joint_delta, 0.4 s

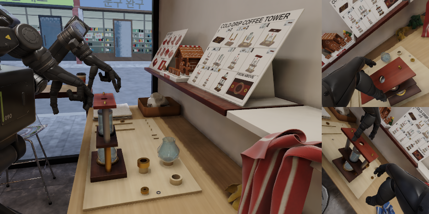R joints 143 56 -104 130 103 -65 42, 361 -132 1092, 0 0 -100, 82 57 0, 73, tips 15 3 124, 24 91 125, 6 91 125, -10 41 65, -22 39 59. L joints 151 25 -111 117 99 -79 101, 410 64 1113, 2 -4 -100, -96 -27 -1, 95, tips 15 8 124, 23 -101 126, 6 -102 125, -10 -40 66, -22 -39 59. Torso joints 236. Base. Camera 642 -770 1281, 0 96 -27, 100 1 2

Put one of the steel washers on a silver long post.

R500500500500500500500496t500489500i493512500m499459473r500500500l500500500 L500500500500500500500501t500500500i500498499m500500500r500500500l500500500 B500500500
